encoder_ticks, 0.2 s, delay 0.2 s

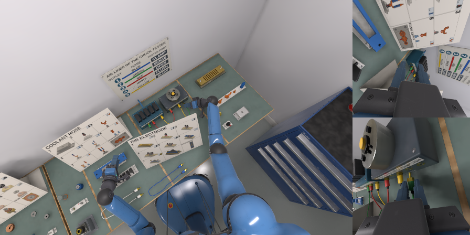R joints 25 35 57 47 -80 -26, 695 -321 49, 48 57 -67, 13 -80 -59, 16. L joints 14 -3 137 27 -85 58, 518 225 196, 77 -26 -57, 49 -33 81, 27. Torso joints 651. Base. Camera 275 -96 1157, 31 -10 -94, -43 -90 -5
2329,2450,2698,2582,1134,1756,16,2212,2015,3603,2353,1086,2706,27,651,0,0,2048

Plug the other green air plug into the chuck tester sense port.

2327,2449,2698,2584,1144,1757,0,2213,2015,3603,2354,1087,2704,27,651,0,0,2048
